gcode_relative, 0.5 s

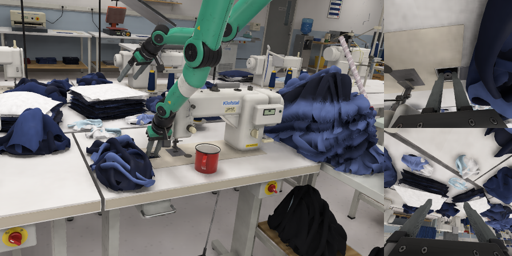R 534 -16 1001, 64 0 -76, 0 100 0, 80. L 304 88 768, 41 -23 -88, 49 87 0, 20. Base. Camera -433 994 1277, 51 -80 -32, -83 -56 9

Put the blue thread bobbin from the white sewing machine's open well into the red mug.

T2 G91 G1 X-65.1 Y19.9 Z72.5 A-2.6 B-4.6 C-9.5 S14.3
